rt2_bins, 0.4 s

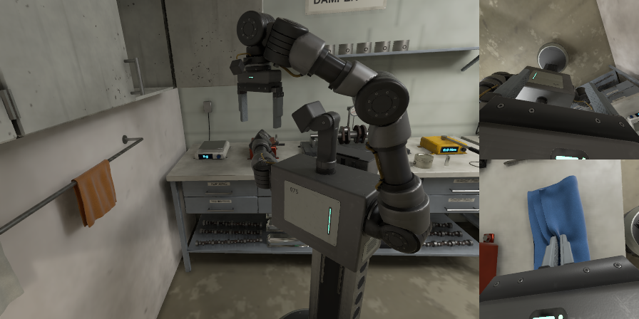R -479 -691 928, -47 31 -83, 55 84 0, 7. L 314 -40 1469, 0 0 -100, 0 -100 0, 110. Camera 764 424 1611, -59 -73 -36, -76 64 -6

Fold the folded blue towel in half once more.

0 122 123 135 109 141 127 243 128 128 128 128 128 128 0
